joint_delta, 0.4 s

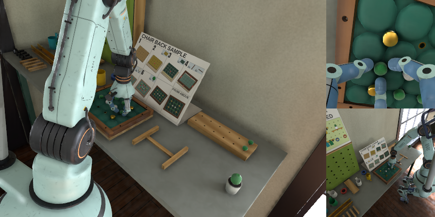R joints -16 9 128 -4 31 -43, 330 106 53, 1 2 -100, 47 88 3, 27, tips 0 -21 145, 18 11 146, -20 12 147. Torso joints 155. Base. Camera -320 -393 678, 73 35 -59, 50 -86 12

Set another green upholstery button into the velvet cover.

R481498474486535529488t500505498i491494496m510495495 B500500500
